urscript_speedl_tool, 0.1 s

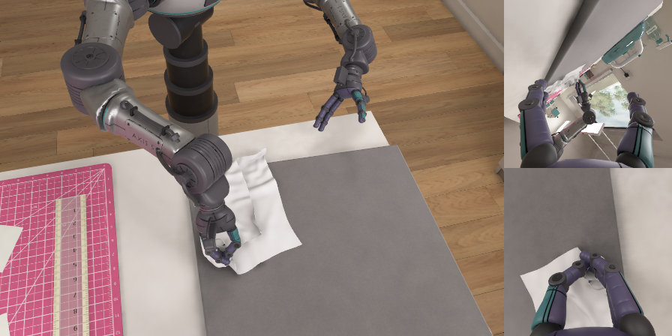R -22 610 266, 17 92 -36, -98 14 -11, 0, tips 0 -2 96, 8 -3 96, -8 1 98. L 183 590 528, -28 29 -91, 62 -67 -41, 83, tips 0 50 95, 8 -49 96, -8 -49 96. Camera 1510, 3 82 58, 100 -3 0

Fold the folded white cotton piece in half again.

speedl(in_tool([0.001, -0.031, 0.021, 0.22, -0.06, 0.10]), a=5) # right
rq_move(255) # right
set_thumb([0.000, 0.000, 0.000]) # right
set_index([0.000, 0.000, 0.000]) # right
set_middle([0.000, 0.000, 0.000]) # right
speedl(in_tool([0.000, 0.000, 0.000, 0.00, 0.00, 0.00]), a=5) # left
rq_move(0) # left
set_thumb([0.000, 0.000, 0.000]) # left
set_index([0.000, 0.000, 0.000]) # left
set_middle([0.000, 0.000, 0.000]) # left
